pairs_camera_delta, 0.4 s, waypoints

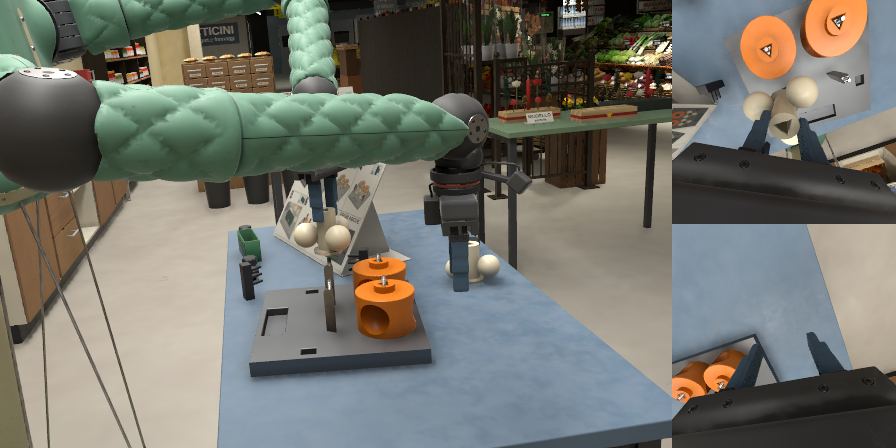R 174 70 939, 8 96 27, -10 28 -95, 62. L -21 -22 1251, 8 96 28, -52 28 -81, 37. Base. Camera 1354, -8 -96 -27

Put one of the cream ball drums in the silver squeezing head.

R: position x=+0 y=+0 z=+0 rotation rx=-0.1 ry=+0.0 rz=+0.0 | L: position x=+5 y=+55 z=+14 rotation rx=+0.1 ry=+0.5 rz=+0.2 grip=-10 | base forward=+0 left=+0 turn_left=+0.0
